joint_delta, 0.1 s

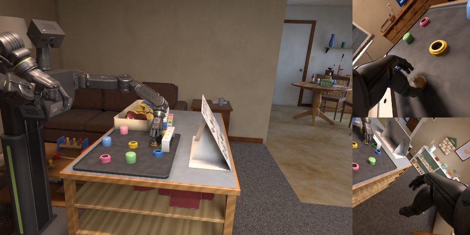R joints 30 127 -24 101 138 -60 -26, 384 -473 333, 0 0 -100, 96 29 0, 56, tips 13 5 105, 20 74 105, 5 74 105, -9 34 55, -18 33 50. L joints 90 23 -110 58 139 -58 -75, 597 74 42, -1 0 -100, 4 100 0, 48, tips 13 -11 105, 20 -72 105, 5 -70 105, -8 -34 55, -18 -33 50. Torso joints 668. Base. Camera 839 -1154 521, -10 96 -27, 99 11 4

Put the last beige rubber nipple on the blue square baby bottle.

R500500500500500500500501t500500500i500500500r500500500l500500500 L477495504487494509487493t500497500i500506500m500505500r500500500l500500500 B500500500
